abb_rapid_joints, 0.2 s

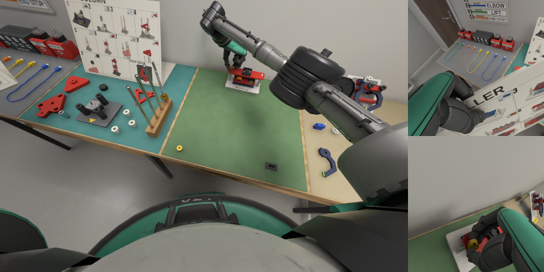R joints 80 7 -68 41 26 -102 103, 661 -191 934, 2 -4 -100, 24 -97 5, 14, tips 14 32 124, 23 61 124, 6 62 125, -10 43 56, -22 42 51. L joints 124 80 -54 65 66 -115 17, 344 627 1322, 7 -27 -96, -79 -60 11, 0, tips 15 -35 124, 21 -47 125, 5 -48 124, -12 -48 121, -27 -48 109. Torso joints 276. Base. Head -6 56. Camera 109 -6 1312, 48 -6 -87, -10 -99 1
T_ROB_R: MoveAbsJ [79.9,7.2,-67.7,41.3,26.2,-101.5,102.8], vmax, fine, tool0;
T_ROB_R: g_MoveTo 14.0;
T_ROB_R: Set_thumb [14.4,32.5,123.5];
T_ROB_R: Set_index [23.0,61.2,124.3];
T_ROB_R: Set_middle [5.7,61.7,124.6];
T_ROB_R: Set_ring [-10.5,42.6,56.0];
T_ROB_R: Set_little [-21.9,41.6,51.0];
T_ROB_L: MoveAbsJ [124.0,79.8,-53.8,65.0,65.6,-115.5,17.3], vmax, fine, tool0;
T_ROB_L: g_MoveTo 0.0;
T_ROB_L: Set_thumb [15.0,-35.0,124.5];
T_ROB_L: Set_index [20.6,-47.4,124.7];
T_ROB_L: Set_middle [4.8,-47.6,123.6];
T_ROB_L: Set_ring [-12.0,-48.3,121.5];
T_ROB_L: Set_little [-27.4,-48.1,109.2];
Set_torso [276.1];
Set_base [0.0,0.0,0.0];
Set_head [-5.8,55.6];

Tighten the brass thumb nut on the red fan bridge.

T_ROB_R: MoveAbsJ [81.2,3.4,-67.5,33.9,25.8,-101.6,103.9], vmax, fine, tool0;
T_ROB_R: g_MoveTo 0.5;
T_ROB_R: Set_thumb [16.9,45.6,119.2];
T_ROB_R: Set_index [22.2,56.5,122.9];
T_ROB_R: Set_middle [5.6,56.7,122.7];
T_ROB_R: Set_ring [-10.2,42.5,56.0];
T_ROB_R: Set_little [-21.4,41.2,51.3];
T_ROB_L: MoveAbsJ [124.0,79.6,-53.7,64.9,65.5,-115.6,17.4], vmax, fine, tool0;
T_ROB_L: g_MoveTo 0.4;
T_ROB_L: Set_thumb [17.6,-58.6,115.2];
T_ROB_L: Set_index [19.1,-31.9,117.8];
T_ROB_L: Set_middle [4.7,-40.6,119.6];
T_ROB_L: Set_ring [-12.0,-46.3,120.4];
T_ROB_L: Set_little [-27.1,-48.3,108.8];
